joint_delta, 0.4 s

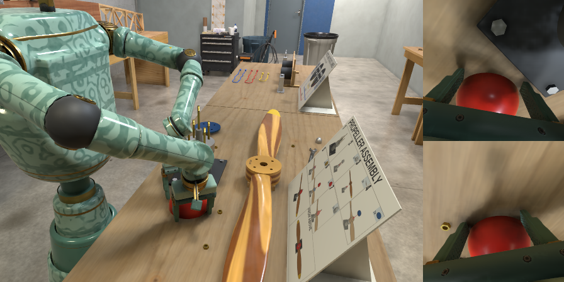R joints 86 23 -118 78 -95 63 90, 472 -111 876, -11 18 -98, -84 -55 0, 85. L joints 83 10 -115 91 -128 63 -164, 416 -21 878, 11 -17 -98, 84 54 0, 93. Torso joints 408. Base. Camera 683 -746 1433, -22 87 -44, 97 24 0

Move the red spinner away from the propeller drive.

R499497498503495497510501 L499496501494503500497492 B500500500
